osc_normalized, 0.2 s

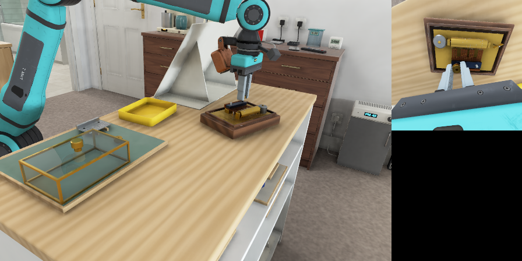R 828 243 80, 0 0 -100, -16 -99 0, 18. Camera 1044 -549 334, -38 82 -42, 90 44 5

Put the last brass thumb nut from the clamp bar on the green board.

[-0.045, -0.168, 0.046, -0.003, -0.007, -0.388, 0.79]
